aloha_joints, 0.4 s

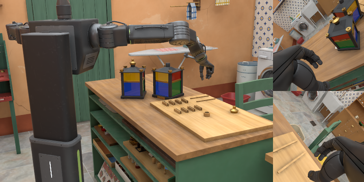R joints 98 73 -121 74 70 -39 49, 549 -571 172, 0 0 -100, 85 -53 0, 32, tips 12 17 104, 20 62 105, 5 62 105, -8 34 56, -17 33 50. L joints 92 59 -86 109 81 -59 19, 537 185 309, 1 0 -100, -82 57 -1, 40, tips 13 -13 104, 20 -65 105, 5 -66 105, -9 -33 55, -18 -33 50. Torso joints 852. Base. Camera -1187 -794 572, 91 33 -26, 34 -94 -3
[1.607, 1.028, -1.508, 1.911, 1.420, -1.023, 0.323, 0.49, 0.013, -0.013, 0.104, 0.020, -0.065, 0.105, 0.005, -0.066, 0.105, -0.009, -0.033, 0.055, -0.018, -0.033, 0.050, 1.707, 1.273, -2.104, 1.292, 1.225, -0.685, 0.848, 0.40, 0.012, 0.017, 0.104, 0.020, 0.062, 0.105, 0.005, 0.062, 0.105, -0.008, 0.034, 0.056, -0.017, 0.033, 0.050, 0.852, 0.000, 0.000, 0.000]

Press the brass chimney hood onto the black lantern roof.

[1.568, 1.374, -1.465, 2.018, 1.624, -1.022, -0.020, 0.49, 0.013, -0.013, 0.104, 0.020, -0.065, 0.105, 0.005, -0.066, 0.105, -0.009, -0.034, 0.055, -0.018, -0.033, 0.049, 1.559, 1.333, -2.131, 1.121, 1.185, -0.617, 1.083, 0.40, 0.013, 0.017, 0.104, 0.020, 0.062, 0.105, 0.005, 0.062, 0.105, -0.008, 0.034, 0.056, -0.017, 0.033, 0.050, 0.852, 0.000, 0.000, 0.000]
